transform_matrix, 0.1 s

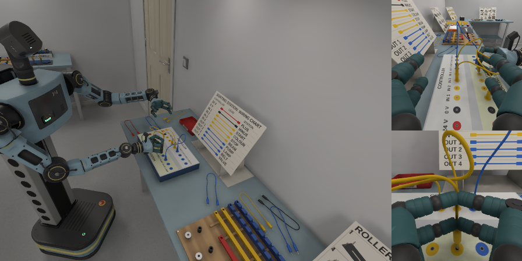R 616 153 114, 79 61 -7, 61 -79 0, 0, tips 19 -4 110, 19 6 110, -19 6 108, -19 -6 108. L 556 341 199, 60 -79 -7, -80 -61 0, 84, tips 19 50 131, 19 -50 131, -19 -50 131, -19 50 131. Base. Camera 843 -740 862, -5 81 -58, 99 13 9
right matrix: 0.056 0.608 0.792 0.616 0.043 -0.794 0.606 0.153 0.998 0.001 -0.070 0.114; gripper: 0.000; thumb: 0.019 -0.004 0.110; index: 0.019 0.006 0.110; middle: -0.019 0.006 0.108; ring: -0.019 -0.006 0.108
left matrix: 0.043 -0.796 0.604 0.556 -0.056 -0.606 -0.794 0.341 0.998 0.000 -0.070 0.199; gripper: 0.084; thumb: 0.019 0.050 0.131; index: 0.019 -0.050 0.131; middle: -0.019 -0.050 0.131; ring: -0.019 0.050 0.131
base: 0.000 0.000 0.000

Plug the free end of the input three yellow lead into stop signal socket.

right matrix: 0.056 0.607 0.793 0.611 0.043 -0.795 0.605 0.148 0.997 0.000 -0.071 0.111; thumb: 0.019 0.009 0.096; index: 0.019 -0.015 0.088; middle: -0.019 -0.011 0.091; ring: -0.019 0.010 0.091
left matrix: 0.042 -0.796 0.604 0.556 -0.056 -0.606 -0.794 0.340 0.998 0.000 -0.070 0.199
